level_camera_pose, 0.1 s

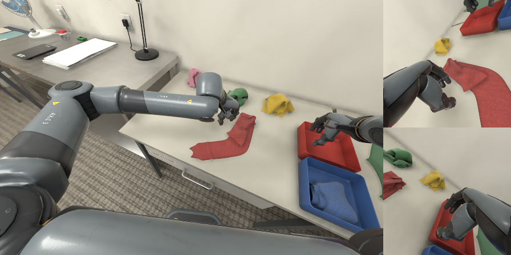R 444 380 261, 4 100 7, 47 -8 88, 47, tips 17 15 123, 26 78 124, 6 78 124, -15 79 121. L 148 418 369, 1 100 1, -83 1 -56, 35, tips 17 -21 123, 26 -72 125, 6 -72 124, -15 -72 121. Base. Head 6 52. Camera 1315, 0 79 62, 100 0 0
R611595315504600507547492588047t500500500i500500500m500500500r500500500 L537605342501600501417501444035t500500500i500500500m500500500r500500500 B500500500 E500500

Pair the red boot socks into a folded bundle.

Rr500499500 L528607335500600500410500456035 E499500
